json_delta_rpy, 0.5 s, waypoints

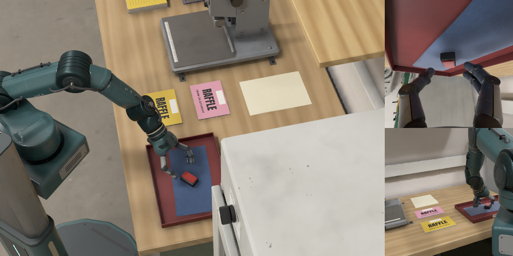R 283 -331 931, -9 -64 -76, 99 -13 0, 51, tips 0 -33 122, 10 32 123, -10 32 123. Camera -536 -986 2556, 48 35 -81, 55 -84 -4

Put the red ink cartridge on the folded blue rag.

{"arm": {"position": {"x": 2.8, "y": 21.2, "z": 85.9}, "rotation": {"roll": 0.1, "pitch": -0.1, "yaw": 0.0}, "thumb": {"thumb_x": 0.0, "thumb_y": -0.4, "thumb_z": 0.0}, "index": {"index_x": 0.0, "index_y": 0.9, "index_z": 0.4}, "middle": {"middle_x": 0.0, "middle_y": 0.4, "middle_z": -0.1}}}
